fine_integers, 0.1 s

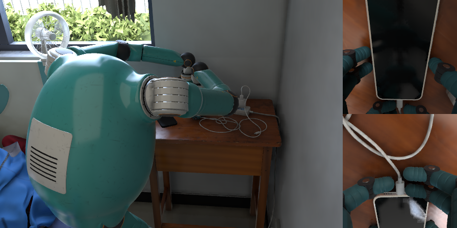R 549 -36 747, -1 1 -100, -91 41 1, 11, tips 0 -15 129, 12 12 130, -12 13 130. L 589 49 762, 0 0 -100, 89 -46 0, 74, tips 0 46 145, 12 -45 146, -12 -44 146. Base. Camera -654 -791 1585, 69 53 -50, 58 -81 -5
54941,-3648,74715,17027,-26366,-250,1092,0,-1531,12887,1151,1199,12990,-1151,1342,13029,58919,4895,76183,-26851,-16288,47,7363,0,4634,14530,1151,-4467,14634,-1151,-4410,14649,0,0,0

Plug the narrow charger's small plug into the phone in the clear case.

54927,-3761,74811,17012,-26364,-256,2430,0,-2095,12972,1151,2003,13028,-1152,2009,12995,58924,4881,76287,-26876,-16260,40,8401,0,5333,14529,1151,-5272,14635,-1152,-5216,14650,7,2,4
